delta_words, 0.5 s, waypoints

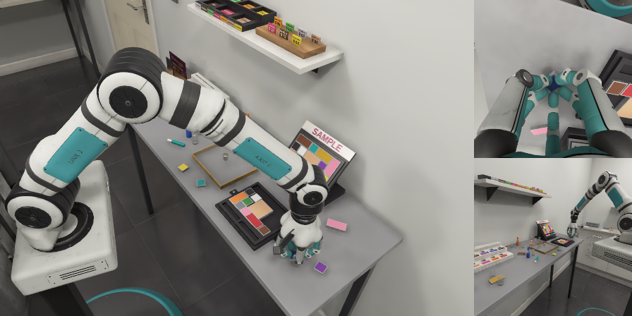R 158 791 513, 0 100 0, 7 0 100, 18, tips 0 -16 146, 18 -6 146, 9 15 145, -10 15 146, -15 -4 146. Base. Camera 826, 0 67 74, 100 0 0

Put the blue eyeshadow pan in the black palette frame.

R left 44 up 35 away 74 ccw 26 close 15t500504498i494502497m498495497r504495497l506501497 B500500500
